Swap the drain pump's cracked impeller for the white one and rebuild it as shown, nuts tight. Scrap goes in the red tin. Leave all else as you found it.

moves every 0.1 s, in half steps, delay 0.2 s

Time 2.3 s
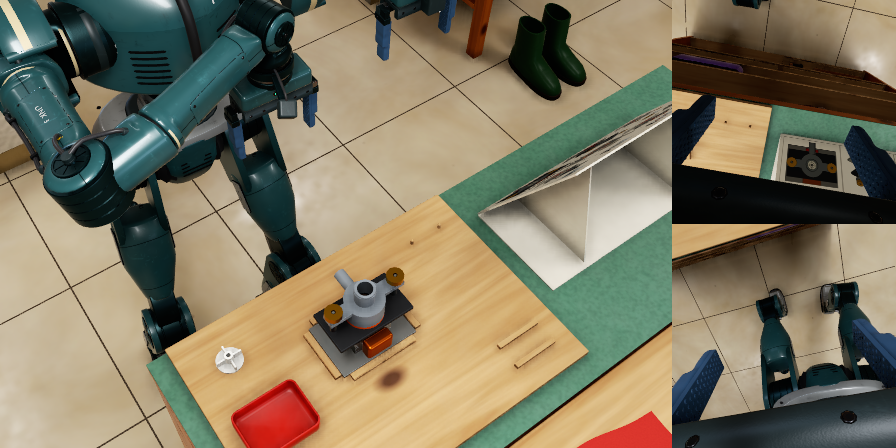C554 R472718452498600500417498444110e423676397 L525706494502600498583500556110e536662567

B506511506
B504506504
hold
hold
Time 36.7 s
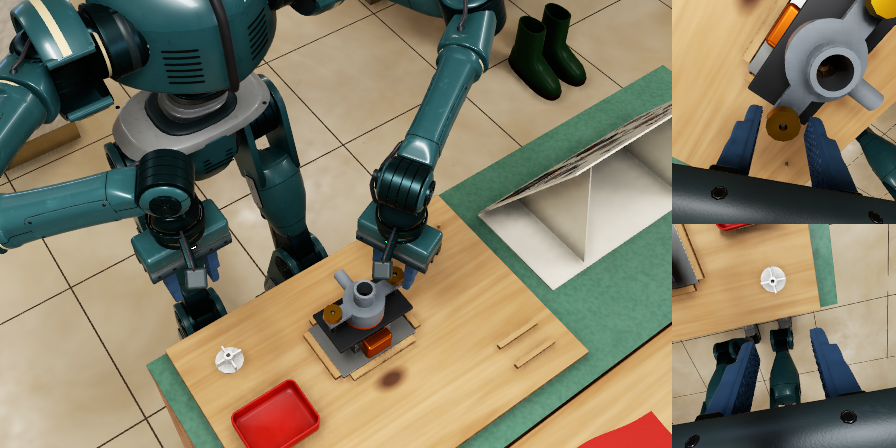C554 R446722388498600500419498441044e373684385 L515744405501600502420500560037e541673475

L498500499500606500500
L500502500500604500500
L500500500500606500500
L500500500500606500500
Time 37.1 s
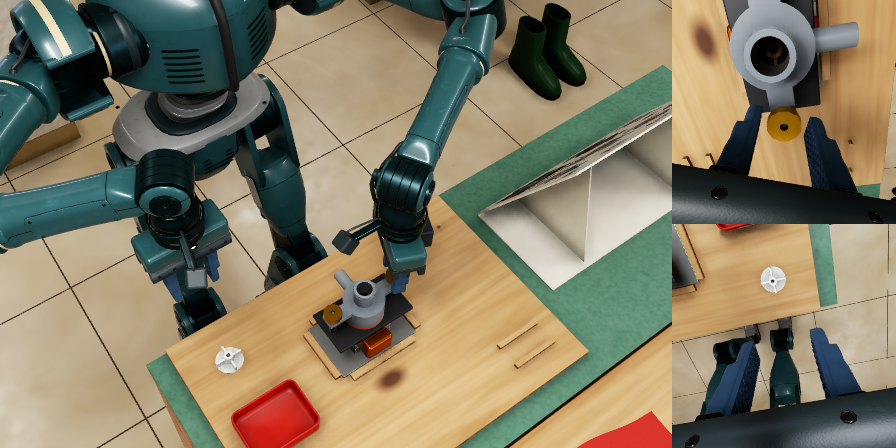C554 R446722388498600500419498441044e373683385 L514744406502600501486500599037e542675475

L498500499500606500500
L500500500500606500500e500500500
L500498500500598500482
L500498500500566500500
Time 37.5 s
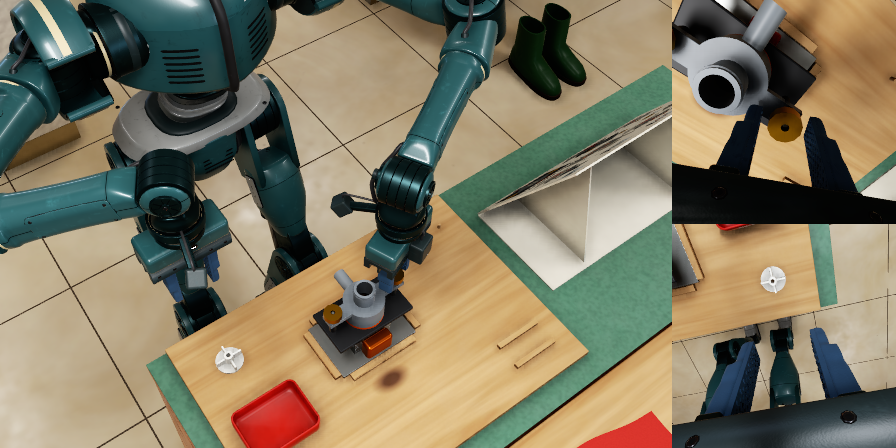C554 R446722388498600500419498441044e373684385 L514744406502600499560500580037e542677475

L500500500500522500500
L498500499500464500500
L498500499500418500500
L498500499500396500500
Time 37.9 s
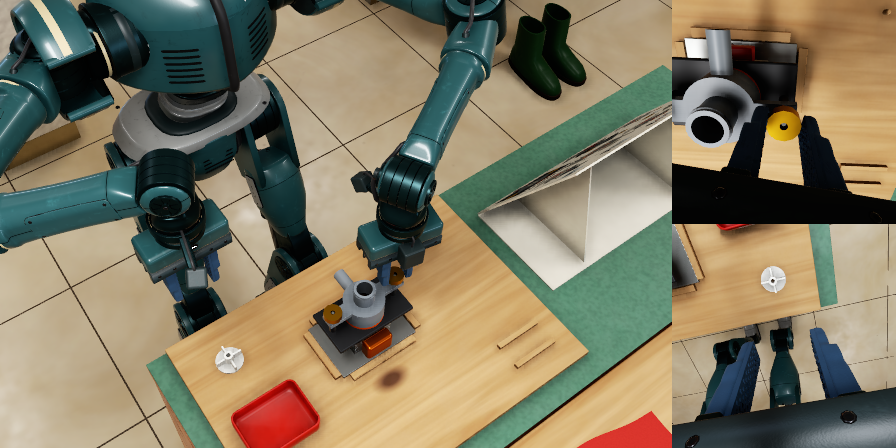C554 R446722388498600500419498441044e373684385 L515744407501600498590500543027e542677476

L500500500500392500490
L500500500500394500500
L500500500500394500500
L500500500500392500500e496488499
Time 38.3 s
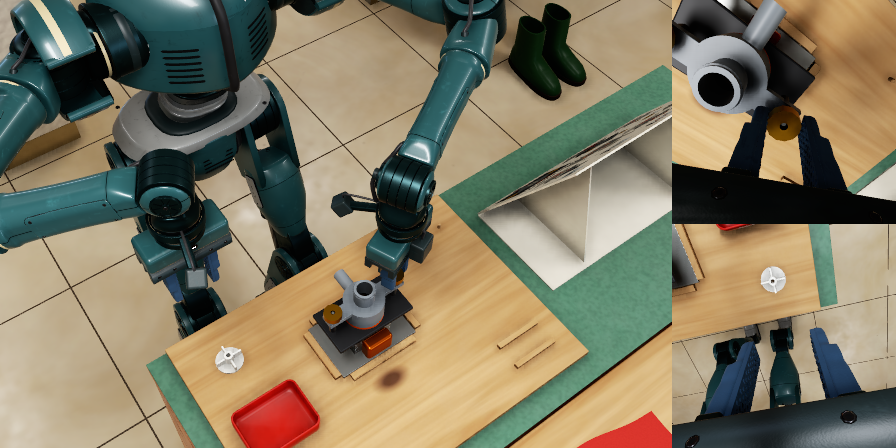C554 R446722388498600500419498441044e373684385 L514744406502600499542500591027e542676476

L500500500500392500500
L500500500500394500500
L500500500500394500500
L500500500500392500500e494484498
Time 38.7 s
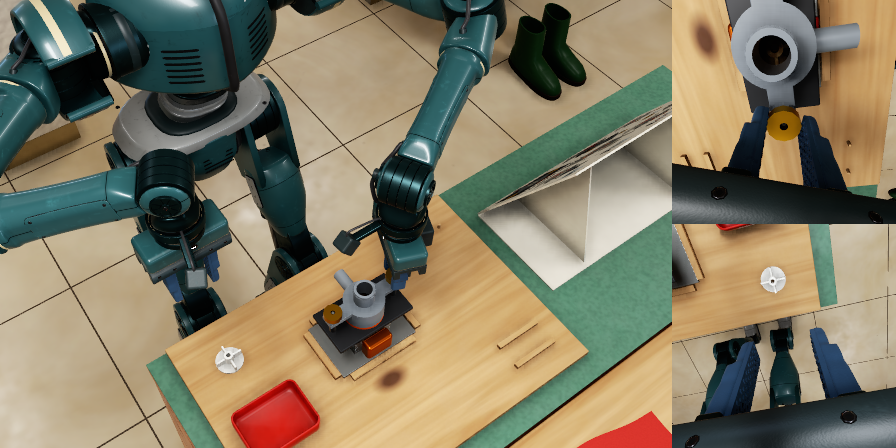C554 R446722388498600500419498441044e373684385 L515744406502600501465500594027e542674475

L500500500500392500500
L500500500500392500500
L498500499500394500500
L497500501500394500500
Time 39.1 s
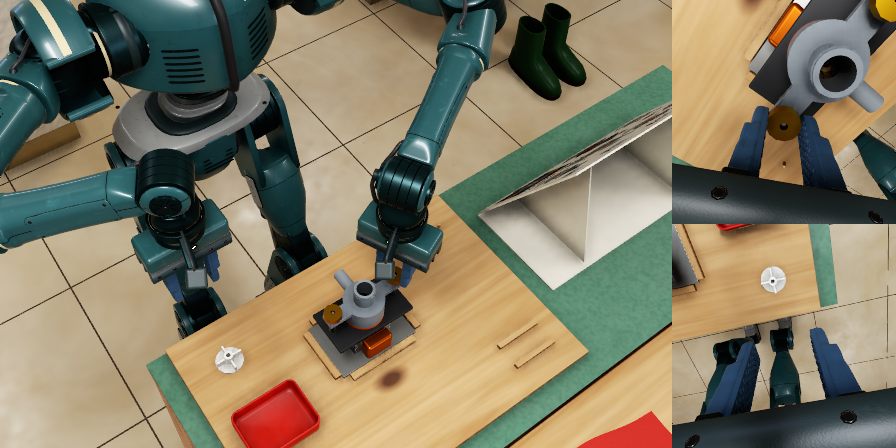C554 R446722388498600500419498441044e373683385 L515744405501600502408500540027e541672475

L497500501500392500500e494482500
L497500501500392500500
L497500501500394500500
L497500501500394500500
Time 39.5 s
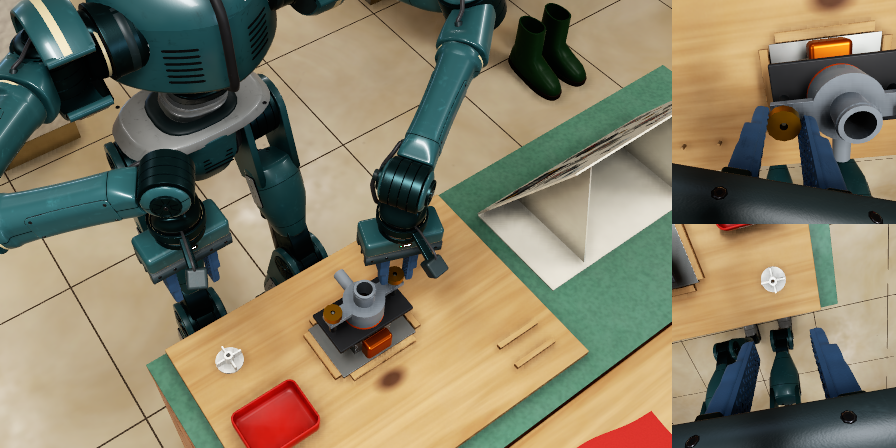C554 R446722388498600500419498441044e373683385 L516744405499600502407500463027e540669475

L497500501500394500500
L497500501500394500500
L497500501500392500500e486478497
L497500501500392500500
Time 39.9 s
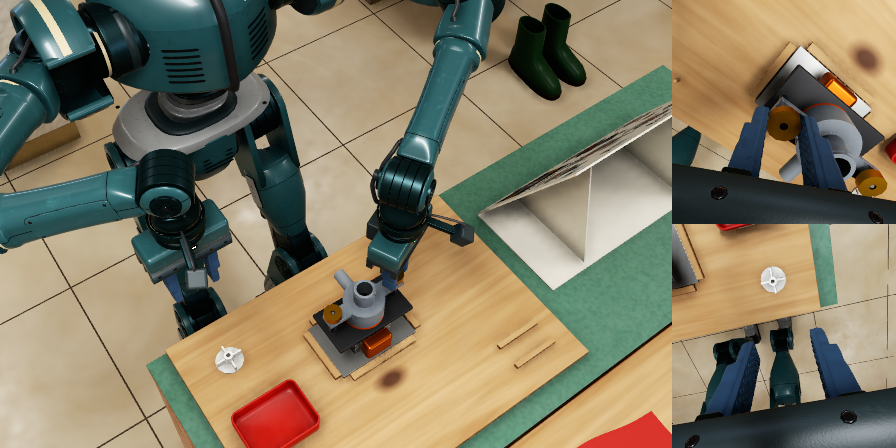C554 R446722388498600500419498441044e373683385 L516744406498600500461500408027e538666474

L497500501500394500500
L498500499499394502500
L498500499500400500500
L498496499500438500500
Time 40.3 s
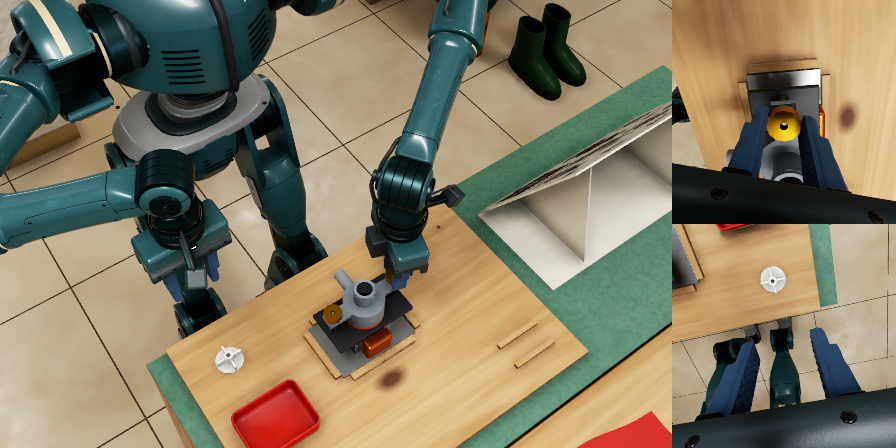C554 R446722388498600500419498441044e373684385 L516744407499600499539499408027e536662474

L497494501500478500500
L497494501
hold
hold
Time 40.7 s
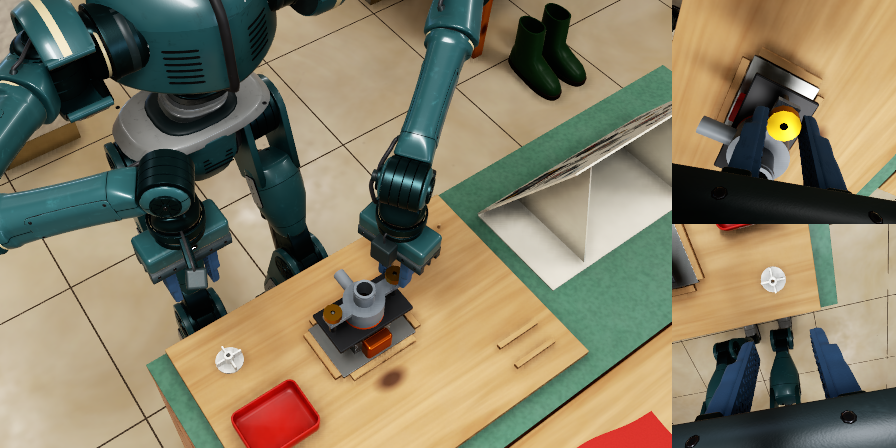C554 R446722388498600500419498441044e373684385 L516743407500600498577499436027e534659474

hold
L498498499
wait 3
L498488499
L498474499
L499462502499510502500
L501456509500524500500
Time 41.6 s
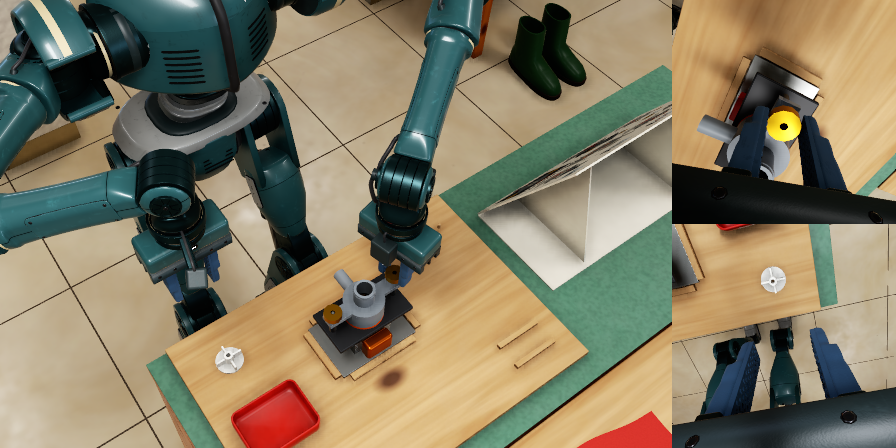C554 R446722388498600500419498441044e373684385 L516742407500600498577499436027e534659474

L501468532500548500500
L500488558500570500500
L499504577500588500500
L498516585500600500500
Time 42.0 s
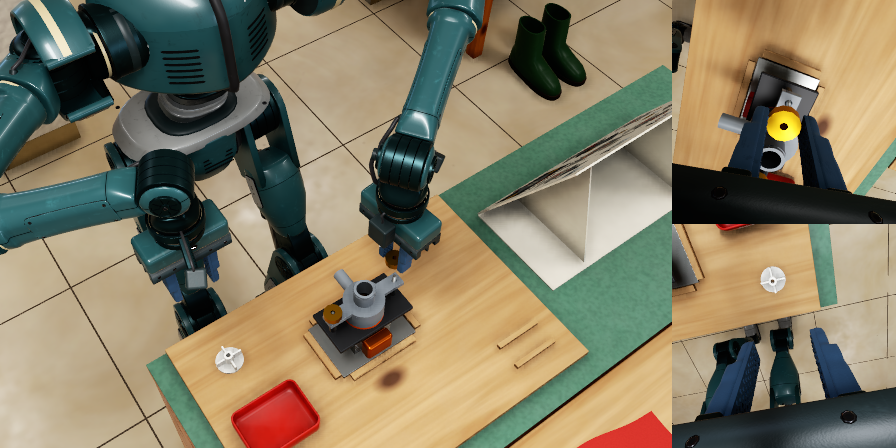C554 R446722388498600500419498441044e373684385 L516735410499600498564499423027e536655478

L497532582502604501500e541510551
L496550573502604501500
L495568554500604500500
L496580535500602500500
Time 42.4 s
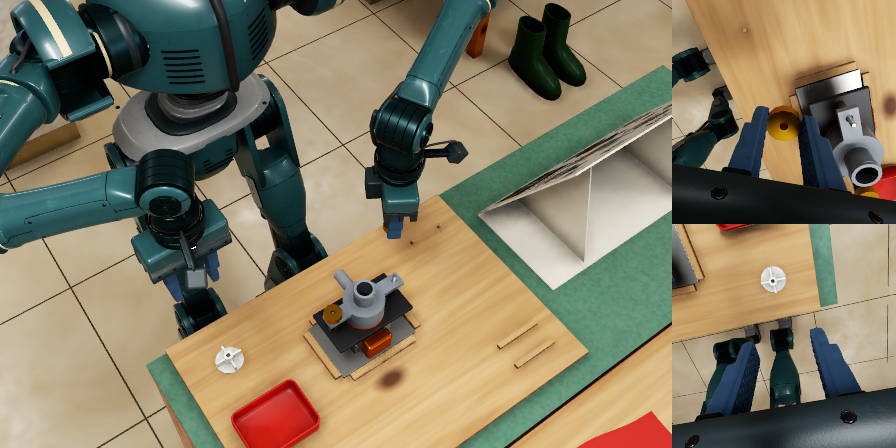C554 R446722388498600500419498441044e373684385 L516738427498600499498499400027e545656490

L500588517500590500500
L502590507500574500500
L502580501500542500500e498540476
R504500501500506500500 L501566498500514500500
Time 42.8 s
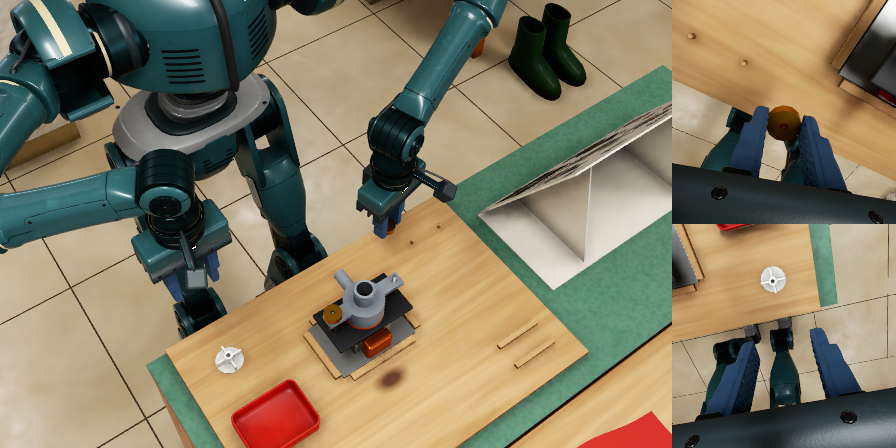C554 R446722388498600500419498441044e373684385 L515754434498600501431499427027e551666492

R523504502500540500500 L503546499
R546508502500576500500 L502530501498500499517
R559508503500598500500 L502514501
R563508504500608500500e558490494 L500506500500500500500
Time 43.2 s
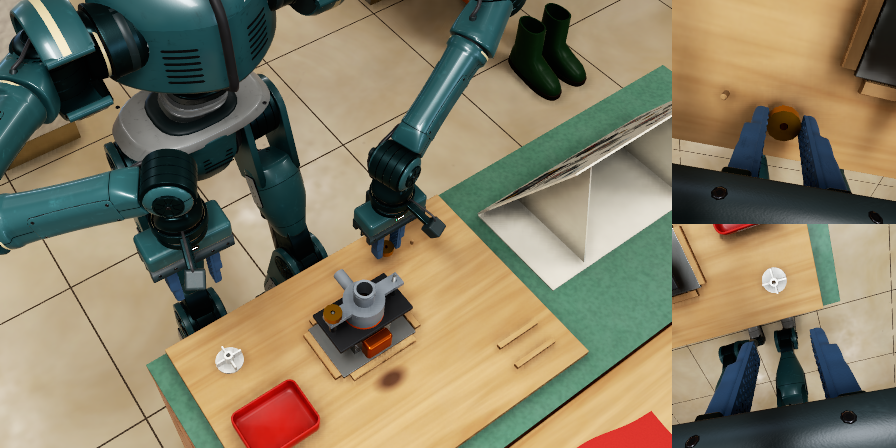C554 R448722388498600500413498451044e375683384 L515769434498600502419499442027e550673488

R563508504500612500500
R561508503500612500500 L500494500
R563510504498610499500 L500472500
R564510505498612499500 L501448503
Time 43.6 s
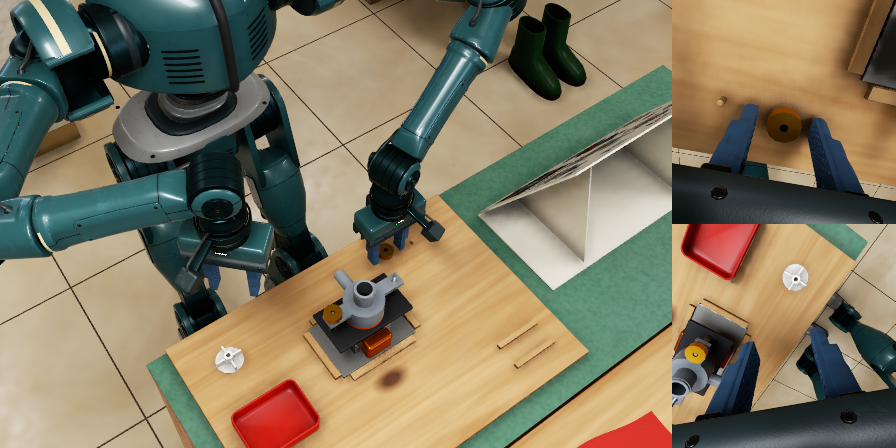C554 R461724389498600502403497526044e388682383 L515771434498600501419499442044e550675487

R566508506501612498500 L508422507
R564508505501610498500 L518408515
R564510505498610499500 L533404525
R566508506498612499500 L548410537e516458577
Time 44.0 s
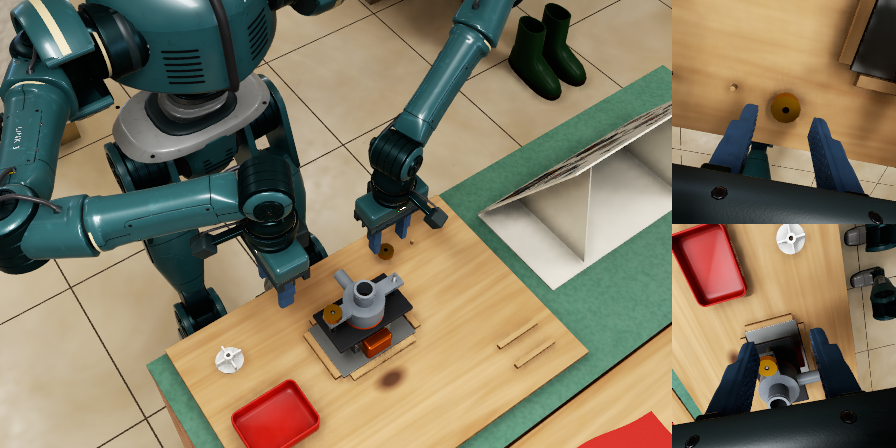C554 R475726389500600503454497589044e401682384 L516761435498600501419499442044e551669491

R566506506500612500500 L560426544e516470583
R565506503500610500500 L564444545
R557506502498598499500 L554462539
R547504500498582499500 L536474529
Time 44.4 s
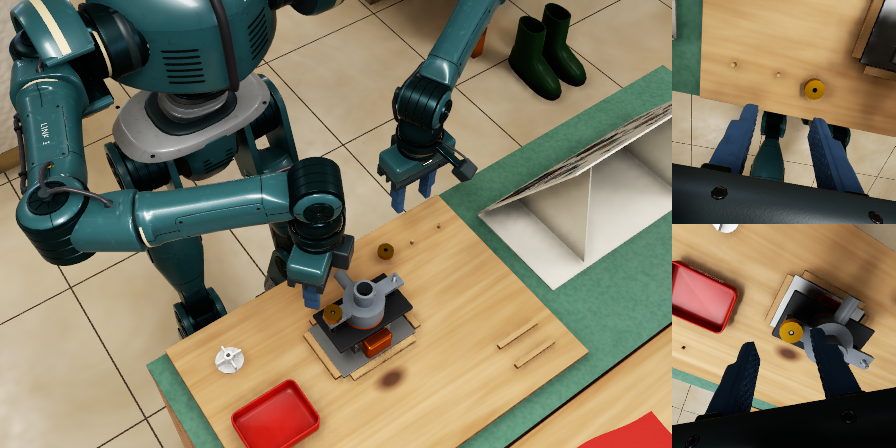C554 R489728390501600502534498594044e415681387 L526742442498600501419499442044e555661507

R526502499498550499500 L518486515
R509500499
hold
hold
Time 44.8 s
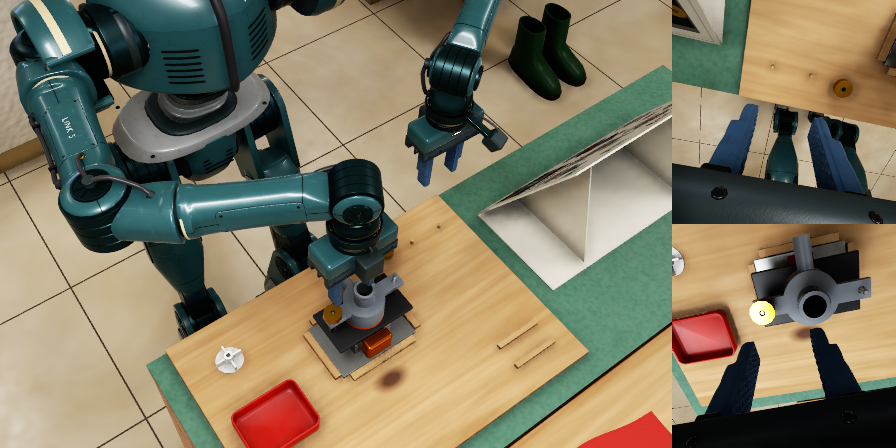C554 R499729390502600500581498559044e425681391 L534735449498600501419499442044e557661518

R481514499500526500500
R465528497500552500500e464510482
R465540496501564498500e466512483
R477546498501566498500
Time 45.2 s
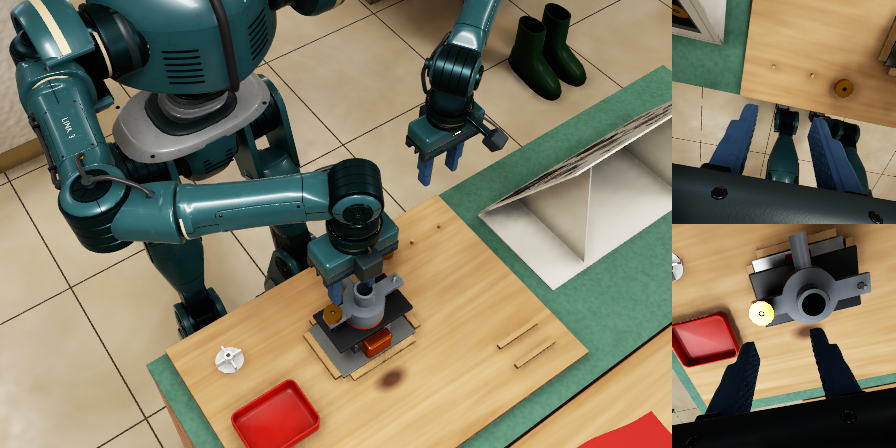C554 R498730390502600500585499552044e423681390 L534735449498600501419499442044e557661518

R489554500502568501500
R496556499502566501500
R499546497500552500500
R498528499500534500475
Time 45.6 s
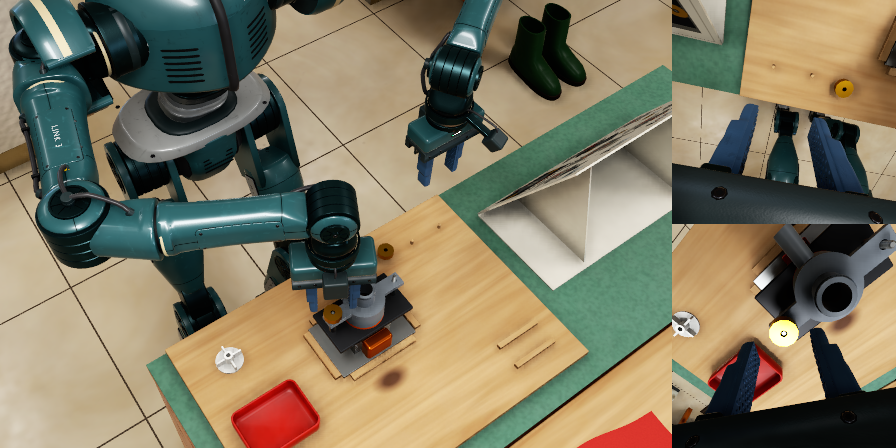C554 R492740390502600499600498506044e417685387 L534736448498600501419499442044e557660518

R499512502500518500500
hold
hold
hold
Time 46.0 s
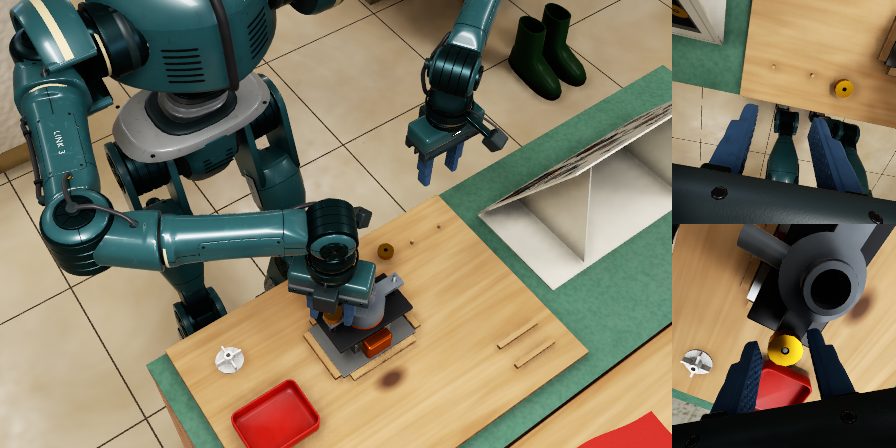C554 R492747390502600499597498478034e417689387 L534735448498600501419499442044e557660518

hold
hold
R497500501500500500490
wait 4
R497500501499456502500
R497500501500412500500
R497500501500394500500
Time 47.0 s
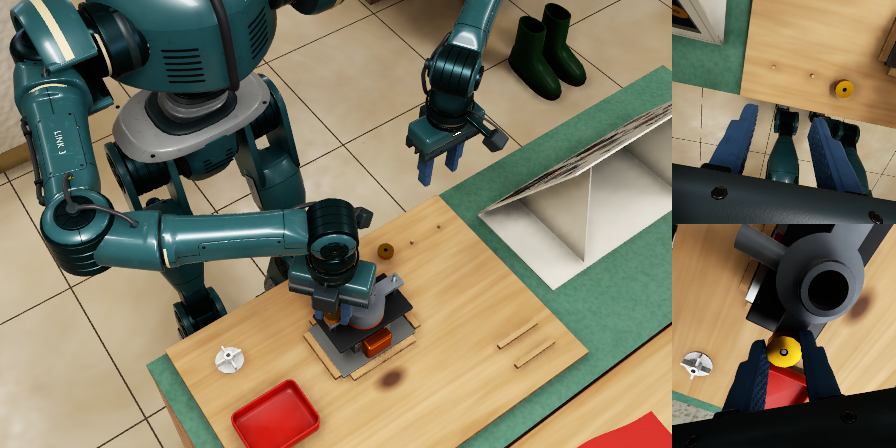C554 R492747390502600499597498477027e417689387 L534736448498600501419499442044e557660518

R496500500500394500500
R497500501500392500500
R497500501500392500500
R497500501500394500500
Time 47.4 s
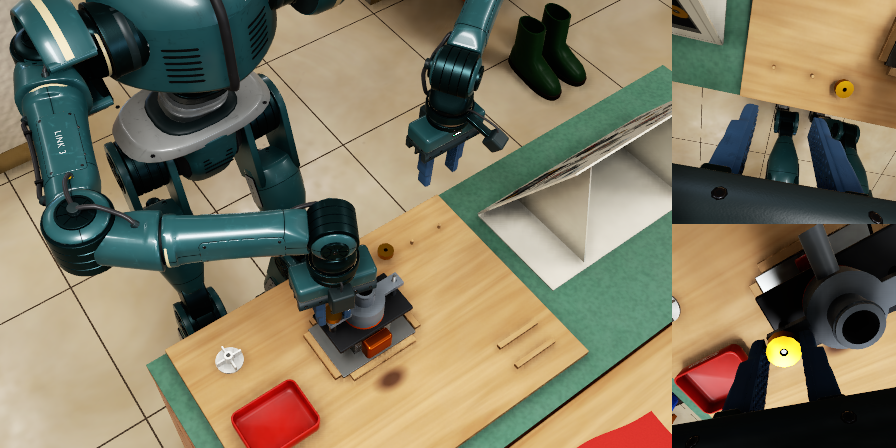C554 R492747390503600500589498545027e417689387 L534736448498600501419499442044e557660518

R497500501500394500500
R497500501500392500500
R496500500500392500500
R496500500500394500500
